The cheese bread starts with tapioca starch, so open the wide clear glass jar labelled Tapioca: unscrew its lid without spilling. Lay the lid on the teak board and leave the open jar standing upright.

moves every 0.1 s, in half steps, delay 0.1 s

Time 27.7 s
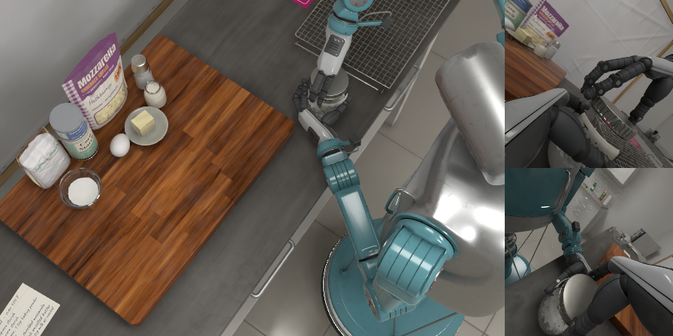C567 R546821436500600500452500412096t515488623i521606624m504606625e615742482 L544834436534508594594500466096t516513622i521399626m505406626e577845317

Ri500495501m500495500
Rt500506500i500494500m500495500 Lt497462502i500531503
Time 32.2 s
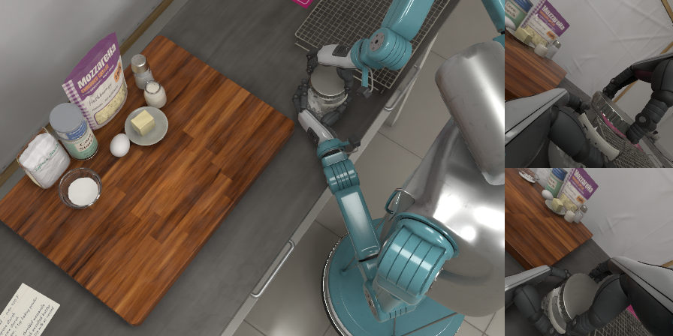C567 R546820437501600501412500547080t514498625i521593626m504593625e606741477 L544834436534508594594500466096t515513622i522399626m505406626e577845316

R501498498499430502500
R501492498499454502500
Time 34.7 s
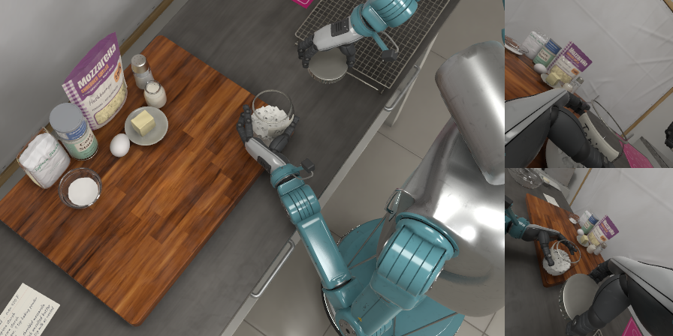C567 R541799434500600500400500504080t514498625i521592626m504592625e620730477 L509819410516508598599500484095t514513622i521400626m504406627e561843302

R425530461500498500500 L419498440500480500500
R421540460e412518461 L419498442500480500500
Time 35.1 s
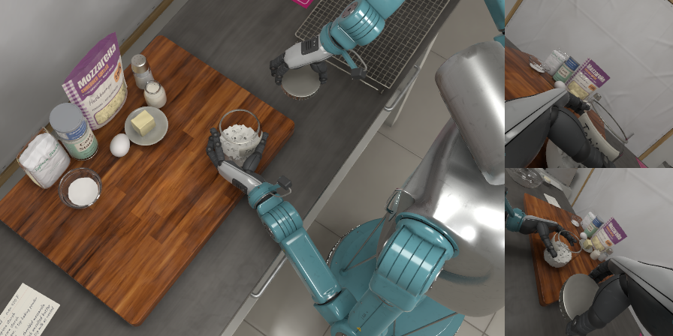C567 R525805426501600500400501503080t514498625i521592626m504592625e602732470 L491820398501508600600500499096t515514622i521400626m503407627e558841297

R435566467e430544465 L421498441500486500500
R442574471499498502500t503547495m501483498e436568476 L422498443500488500500
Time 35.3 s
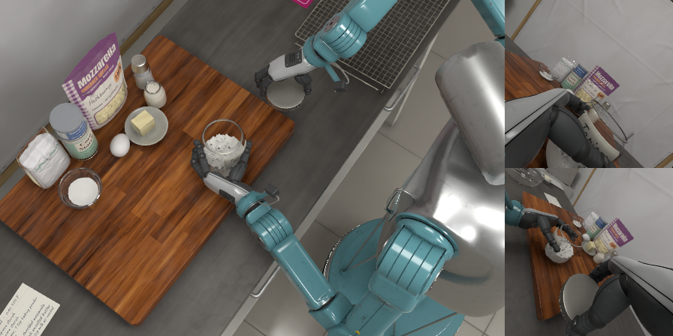C567 R518811421501600500400501502080t514498625i521592626m504592625e594736466 L482820392495508600600500505096t515514622i521400626m503407627e556840295

R453580477499498502500e448580486 L427500447500490500500e477492486
R465578484 L439500457e463474468
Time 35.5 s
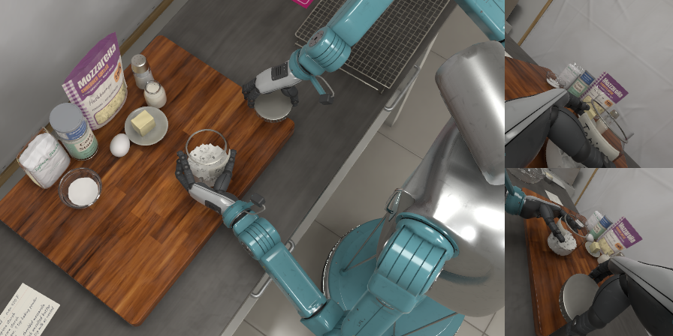C567 R511818418501600500400501501080t514498624i521592626m504592625e587742463 L474820385491508599600500509096t516514622i521400626m503407627e552838292

R478568490 L452502466
R488558492 L465508473
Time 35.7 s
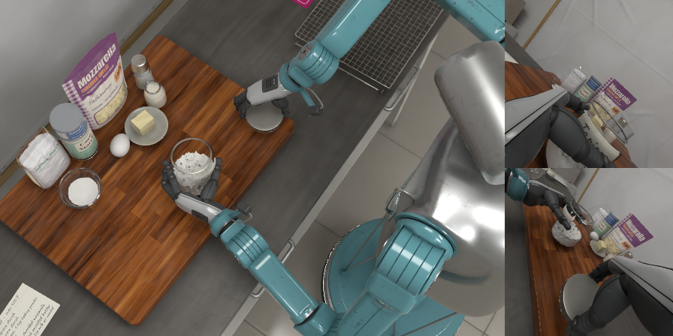C567 R507827416500600500400500500080t514498624i521592626m504592625e582750461 L467820381489508599599500512096t516514622i521400626m503407627e548836289

R497546497e491540501 L476512483
R499530502e497538508 L486512491t500464502
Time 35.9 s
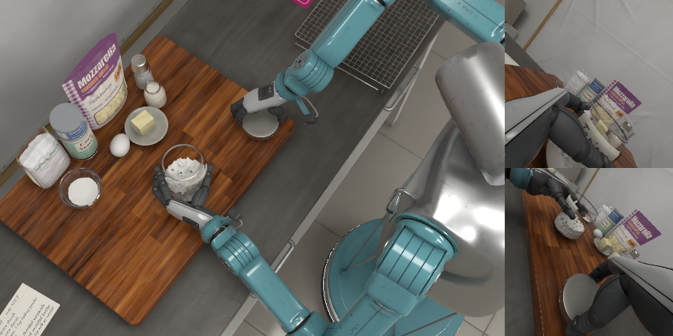C567 R506833415500600500400500500080t514498624i521592626m504592625e580754460 L463821378488508599599500512096t516514622i521400626m503407627e545833285

R499518502e501532509 L494514494500498500500
R500512500e501518504 L499512497
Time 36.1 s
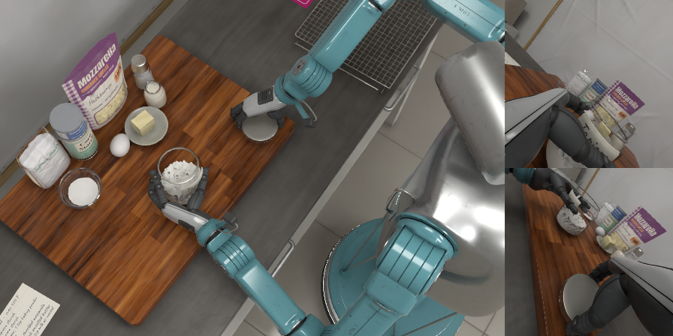C567 R506837415500600500400500500080t514498624i521592626m504592625e580758460 L461822377488508599599500512096t516514622i521400626m503407627e543832284

R502508501t504547495e499510502 L500510500
R502506501500498500500
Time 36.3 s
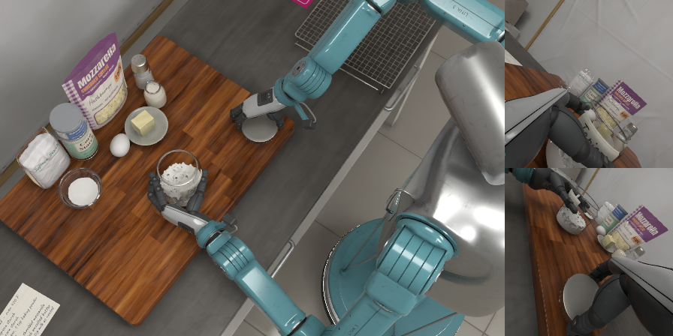C567 R505838415500600500400500500080t514498624i521592626m504592625e580761461 L461824376488508599599500512096t515514622i521400626m503407627e544832284

R500502500
L501504503
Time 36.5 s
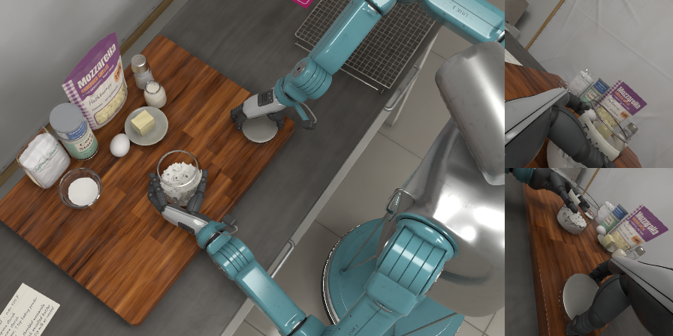C567 R506838415500600500400500500080t515498625i521592626m504592625e580761461 L461824376488508599599500512096t516514622i521400626m504407627e544832284

hold
hold
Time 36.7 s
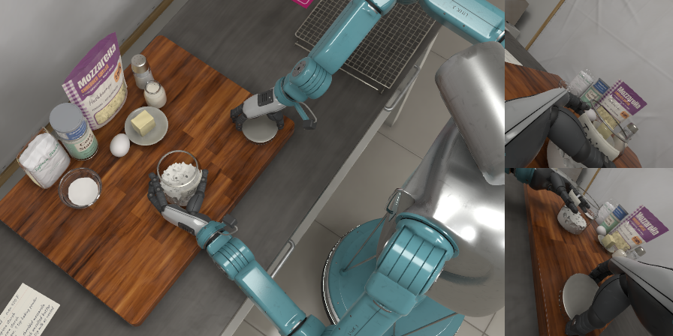C567 R506838415500600500400500500080t515498625i521592626m504592625e580761461 L461824376488508599599500512096t516514622i521400626m504407627e544832284

Rt503545496i499469497m501484498 Lt499465503i499530503m501518499
Rt501522501i499485500m501492500 Lt499484503i499515503m500509500
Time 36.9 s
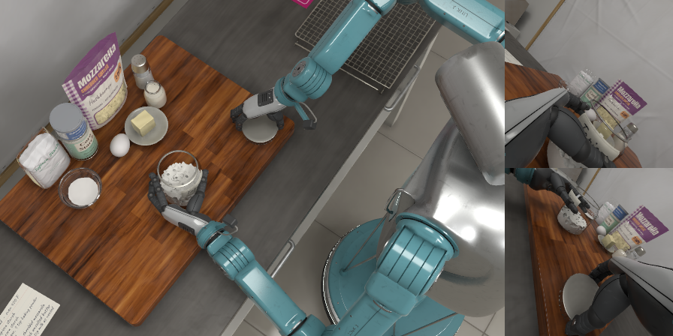C567 R506838415500600500400500500080t515498625i521592626m504592625e580761461 L461824376487508599599500513096t516514622i521400626m504407627e544832284

Rt499500500i500500501m500500501 Lt499500500i500499500m499500500
Rt500499500i500501500m500501500 Lt500501500m499499500
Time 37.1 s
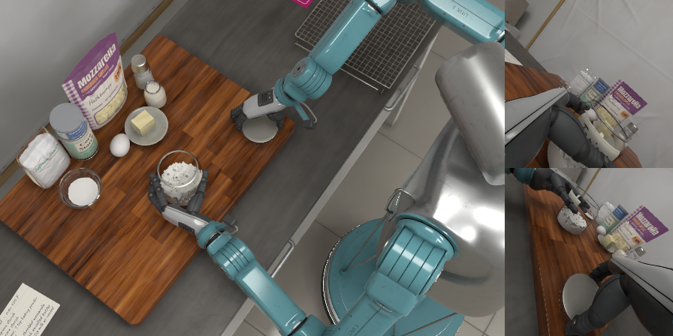C567 R506838415499600500400499500080t516497625i521592626m504592625e580761461 L461824376488508599599500513096t516514622i521400626m505406627e544832284

Rt500499500i500502500m500502500 Lt500502500i500498500m500499500
Rt500499501i500502500m500503500 Lt500501500i500498499m500499500
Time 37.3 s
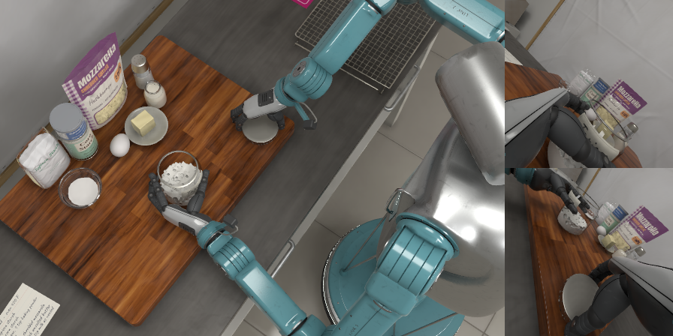C567 R506838415499600500400499500084t515495624i521594626m504593626e580761461 L461824376488508599599500512096t515516621i521398625m504405627e544832284

Rt500498500i500503500m500504500 Lt501501500i500497499m500497500
Rt500494499i500508500m500514500 Lt500503498i500486493m500485497
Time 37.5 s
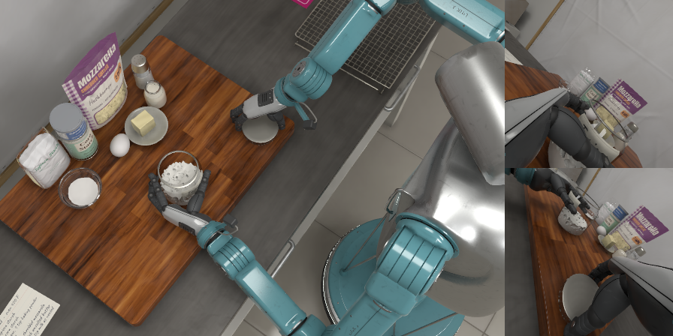C567 R506838415499600500400499500086t515494624i521595626m504594625e580761461 L461825376488508599599500512096t515518621i521398625m504404627e544832284

Rt500494498i500509498m501516499 Lt500505496i500484490m500482494
Rt500496499i500507499m501516499 Lt500504496i500484490
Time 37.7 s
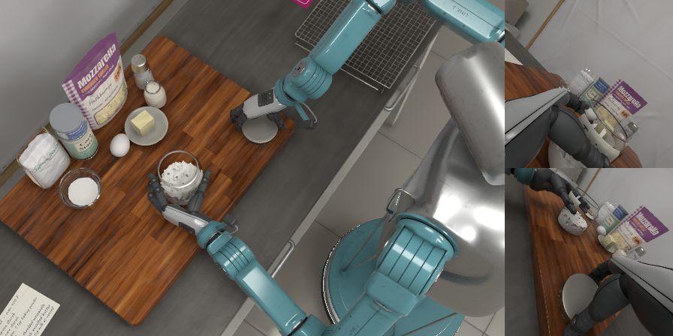C567 R506838415500600500400500500091t515491624i521598626m504597626e580761461 L461825376488508599599500512096t516519620i521395624m504400626e544832284

Ri500504499m501510498 Lt500501498i500496496
Rm500501500 Lt500498501i500501501
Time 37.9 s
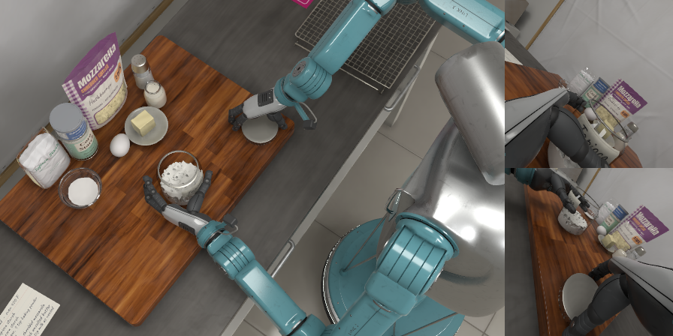C567 R506839415500600500400500500096t515488623i521604624m504609625e580761461 L461825376488508599599500512096t515523618i521384618m504388622e544832284

Rm500495501 Li500505504
hold
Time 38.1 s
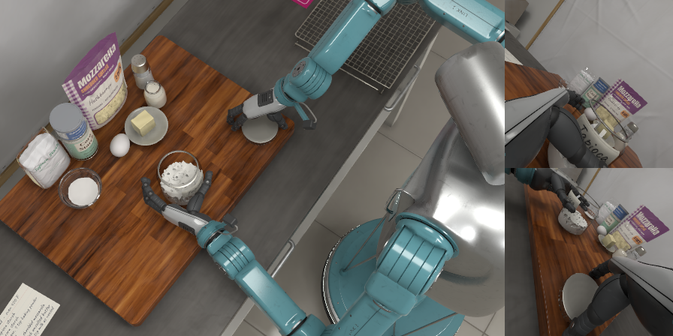C567 R506839415500600500400500500096t515487623i521606624m504613624e580761461 L461824376488508599599500512096t516522617i521383617m504386621e544832284

hold
R500490500m500497500 L501500490i500501500
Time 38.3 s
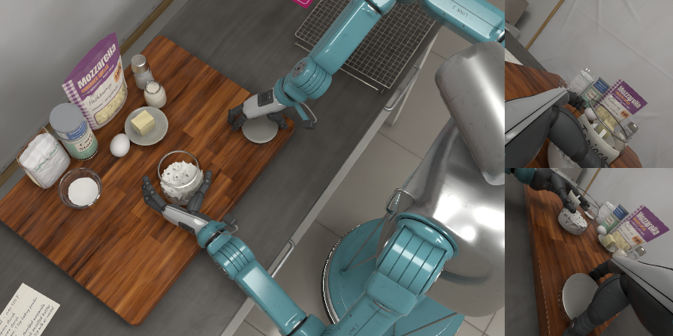C567 R506839415500600500400500500096t515487623i521606624m504609625e580761461 L461824376488508599599500512096t515521618i521385619m504386621e544832284

R502472501 L503498473
R508452501 L505496455
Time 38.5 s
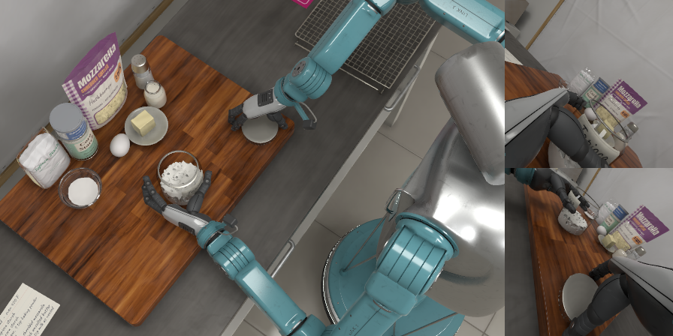C567 R506838415500600500400500500096t515487623i521606624m504607625e580761461 L461825376488508599599500512096t515521619i521386620m504386621e544832284

R515440499 L507492443
R526432498 L508488435
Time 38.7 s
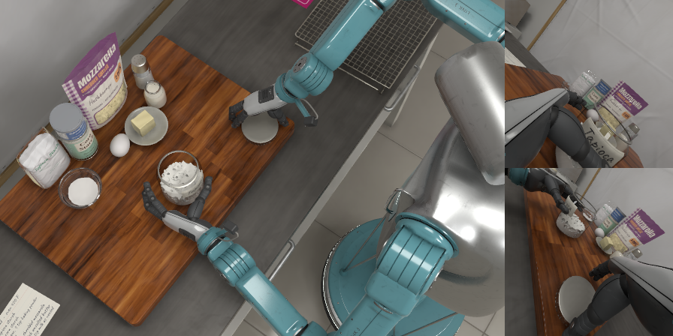C567 R506833415500600500400500499096t515487623i521606624m504606625e581758462 L461824371487508599599500513096t515520619i521386620m504386621e545830279

R539430499 L508484429
R549436500 L508478429
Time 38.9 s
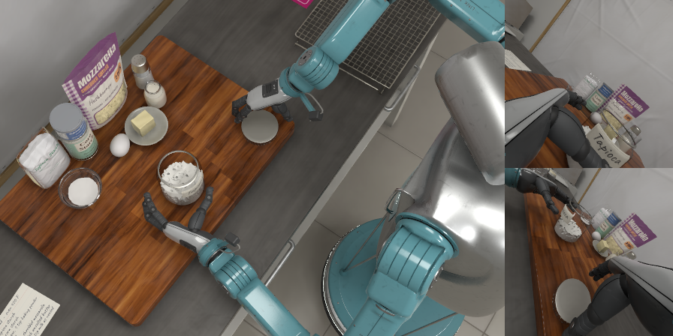C567 R509826415500600500400500500096t515487623i521606624m504606625e583753463 L462823364487508599599500513096t515520619i521386620m504386621e546826272

R553446499 L507476437
R551460501 L507474449
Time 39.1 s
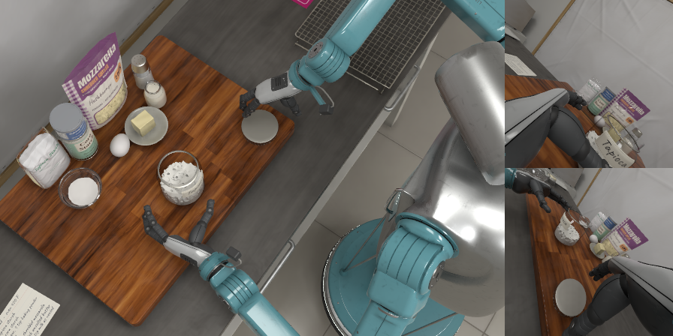C567 R514819415499600500400499500096t515487623i521606624m504606625e587748466 L463821357487508599599500513096t515520619i521386620m504386621e547819265

R544472501 L503476461
R530484500 L502482475
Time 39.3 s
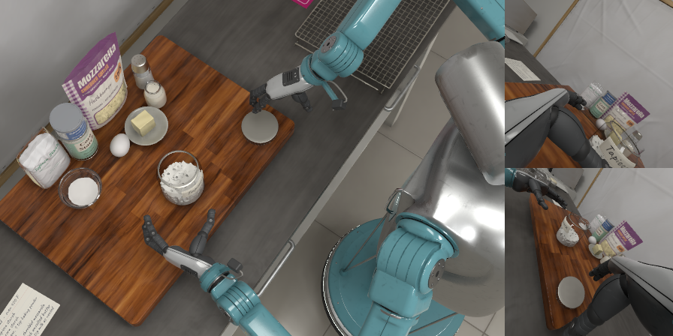C567 R519814415499600500400499500096t515487623i521606624m504606625e591745468 L464818351488508599599500513096t515520619i521386620m504386621e548814260

L501492490
R502500501
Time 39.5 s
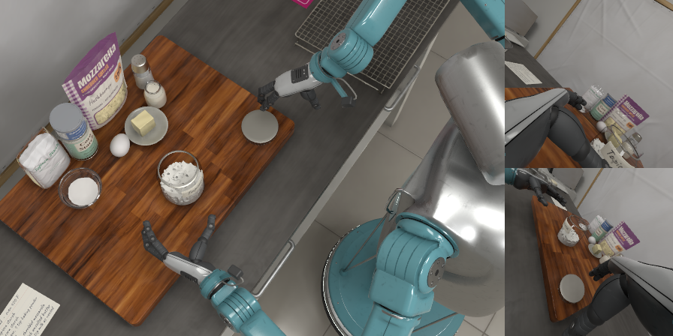C567 R523812415499600500400499500096t515487623i521606624m504606625e593743469 L464816348488508599599500512096t515520619i521386620m504386621e549810257

hold
hold
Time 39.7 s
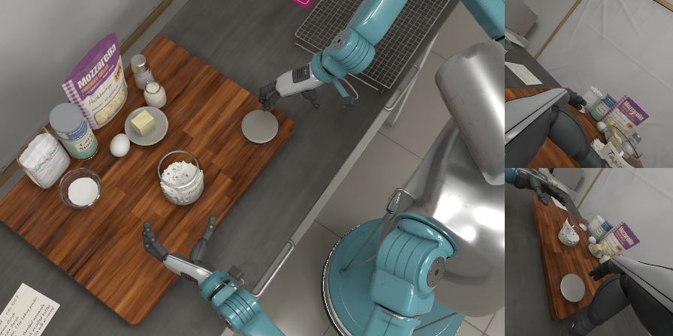C567 R523812415500600500400500500096t515487623i521606624m504606625e594743469 L464816348488508599599500512096t515520619i521386620m504386621e549810257

hold
hold
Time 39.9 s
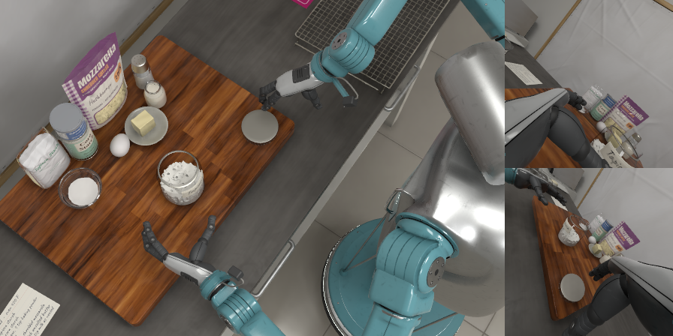C567 R523812415500600500400500500096t515487623i521606624m504606625e594743469 L464816348488508599599500512096t515520619i521386620m504386621e549810257

hold
hold
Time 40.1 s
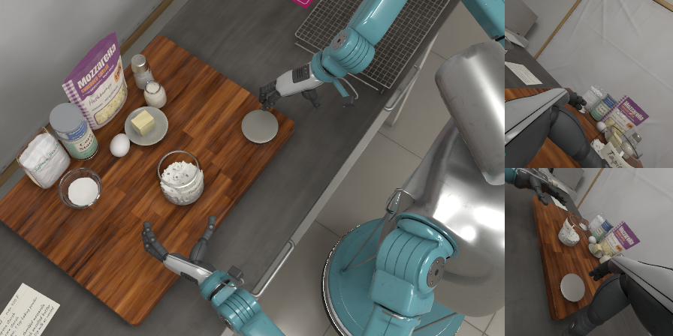C567 R523812415500600500400500500096t515487623i521606624m504606625e594743469 L464816348488508599599500512096t515520619i521386620m504386621e549810257

hold
hold
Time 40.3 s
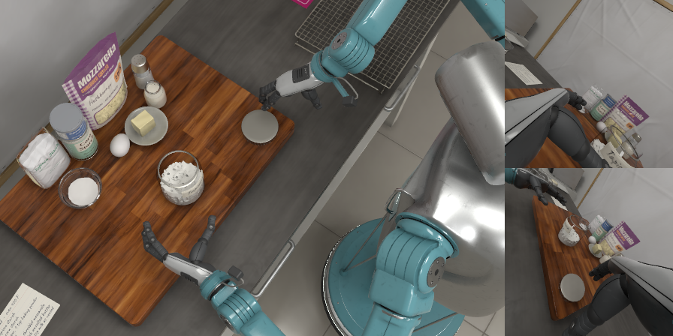C567 R523812415500600500400500500096t515487623i521606624m504606625e594743469 L464816348488508599599500512096t515520619i521386620m504386621e549810257

hold
hold
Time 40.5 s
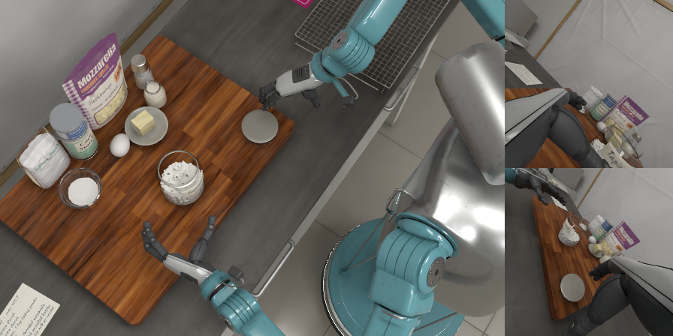C567 R523812415500600500400500500096t515487623i521606624m504606625e594743469 L464816348488508599599500512096t515520619i521386620m504386621e549810257

done
